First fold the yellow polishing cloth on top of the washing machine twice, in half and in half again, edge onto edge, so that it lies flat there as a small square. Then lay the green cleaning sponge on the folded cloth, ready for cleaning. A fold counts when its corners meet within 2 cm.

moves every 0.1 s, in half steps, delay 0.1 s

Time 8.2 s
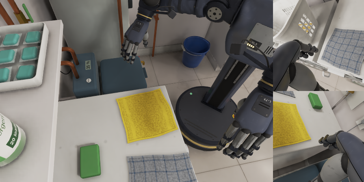C557 R502639391500600500444500417096t515488623i521606624m504606625r487607622l472604602e523631480 L560613294500600500557500582096t515512623i521394624m504394625r487393622l472396602e648596300

hold
Lm500502500
Li498500500m500519499r500511501l500502501
Li496500500m500544485r500542494l502524507
Li495500500m501555462r502563467l506554496
Lm502541456r503550448l507561468
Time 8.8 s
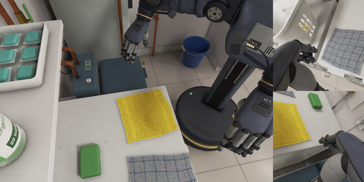C557 R502639391500600500444500417096t515488623i521606624m504606625r487607622l472604602e523631480 L560613294500600500557500582080t515512623i517394624m504439609r488438613l474424609e648596300

Li498500500m502517469r502523457l505538455
Lm501504488l501511465
Lm500501494l500500486
Lm500500496r500500498l501500497
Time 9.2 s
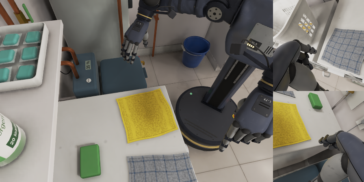C557 R502639391500600500444500417096t515488623i521606624m504606625r487607622l472604602e523631480 L560613294500600500557500582072t515512623i515395624m506457578r490461570l478462563e648596300

Rm500498500 Lr500500498l501500498
Ri498500500m500481499r500489501l500498501 Lr500500498
Ri496500500m500456485r500458494l502476507 Lr500500498
Ri495500500m502445462r502437467l506446496 Ll500500499
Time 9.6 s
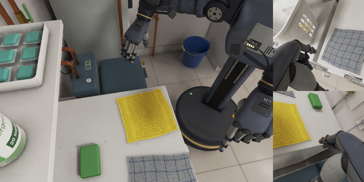C557 R502639391500600500444500417086t515488623i518605624m504572617r487576620l473589608e523631480 L560613294500600500557500582072t515512623i515394624m506456575r490461568l479462561e648596300

Rm502459456r503450448l507439468
Ri498500500m502483469l505462455 Lr500499499l500499499
Rl501489465
Rm500499494l500500486 Lr500499499
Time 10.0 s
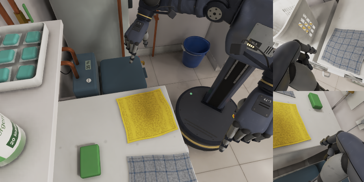C557 R502639391500600500444500417072t515488623i516605624m506544579r490540571l479538566e523631480 L560613294500600500557500582072t515512623i515394624m506456575r490460567l479461560e648596300

Rm500500496r500500495l501500495
Rl501501496e498508494
Rr500501497l500501497e497522486
Re497532480
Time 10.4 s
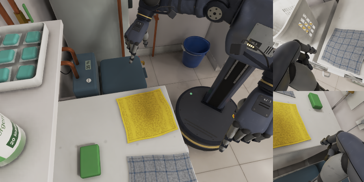C557 R502639391500600500444500417072t515488623i515605624m506544575r490540567l479539560e523633479 L560613294500600500557500582072t515512623i515394624m506456575r490460566l479461560e648596300

Re497534476
Re497540472
Re496540464
Re496540460
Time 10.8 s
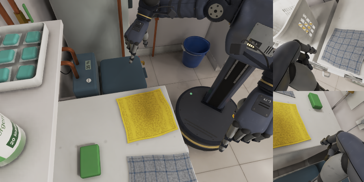C557 R502639391500600500444500417072t515488623i515605624m506544575r490540566l479539560e522642472 L560613294500600500557500582072t515512623i515394624m506456575r490460566l479461560e648596300

R501500488500502500500t500508501i500492501 L498504504500502500500t500492502i500508502
R497500466500504500500t500512501i500489501 L491514512500506500500t500488501i500511501
R496502444500506500500t500513501i500488501 L487526517500508500500t500488501i500512501
R493506428500508500500t500513500i500487500 L483536521500512502500t500489500i500511500
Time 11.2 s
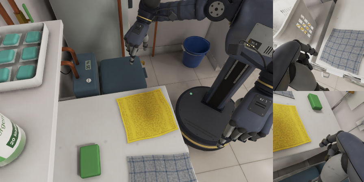C557 R501639384500600500442500419055t515499624i515594625m506544575r490540566l479539560e519639468 L559615296500600500559500580055t515501625i515406625m506456575r490460566l479461560e647598300

R491508420500512500500t500513500i500486500 L479540525500514502500t500489500i500512500
R492510412498512500500t500513500i500488500 L477546527500516500500t500489500i500512500
R492514404498512500500t500512500i500489500 L477548529498516500500t500489500i500512500
R492516402500514500500t500506500i500494500m500500499r500500499 L477550529498518502500t500490500i500505500
